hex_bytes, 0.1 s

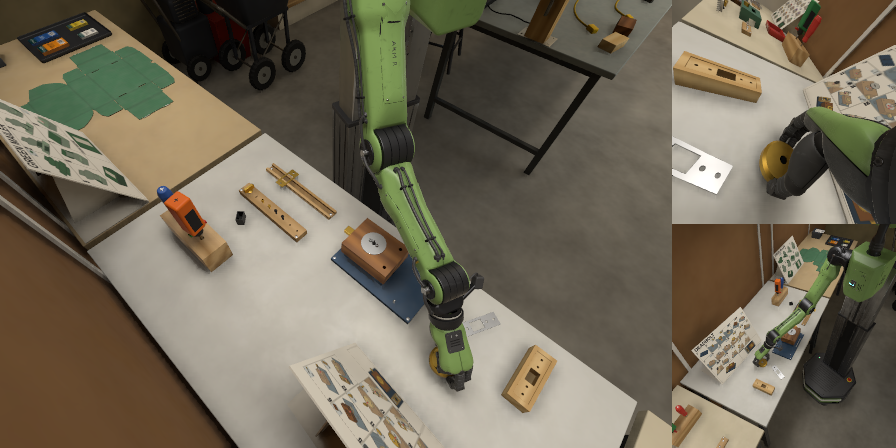R 245 783 155, 0 100 0, 25 0 -97, 60, tips 15 9 124, 24 84 125, 6 85 125, -10 42 57. Base. Camera 806, 0 84 54, 100 -1 0

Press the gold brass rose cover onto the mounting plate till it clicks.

7FE8017D8800800800876800800800800800800800800800800800800800800800
